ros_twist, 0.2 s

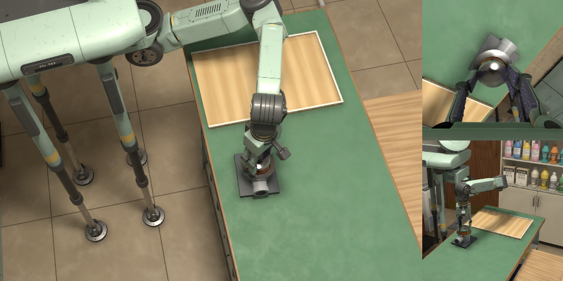R 422 -441 110, 0 0 -100, -91 -41 0, 58. Camera 119 -1011 1423, 13 44 -89, 95 -31 -1

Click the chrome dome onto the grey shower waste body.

twist: {linear: {x: 0.001, y: 0.001, z: -0.021}, angular: {x: 0.00, y: 0.00, z: 0.00}}
gripper: {position: 0.048}
